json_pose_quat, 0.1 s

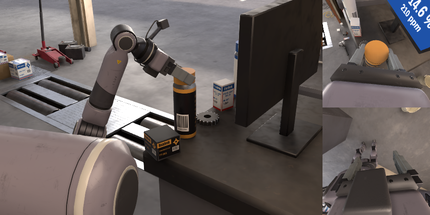R 376 -250 147, 0 0 -100, 0 -100 0, 94. L 328 604 192, 77 20 -61, 26 -97 1, 60. Camera 207 -369 571, 5 90 -44, 100 -7 -4
{"right": {"position": [0.376, -0.250, 0.147], "rotation": [0.000, 1.000, 0.000, 0.000], "gripper": 0.094}, "left": {"position": [0.328, 0.604, 0.192], "rotation": [0.054, -0.890, -0.118, -0.438], "gripper": 0.060}}

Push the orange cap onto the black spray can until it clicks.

{"right": {"position": [0.376, -0.251, 0.147]}, "left": {"position": [0.328, 0.604, 0.193], "rotation": [0.055, -0.890, -0.117, -0.437], "gripper": 0.084}}
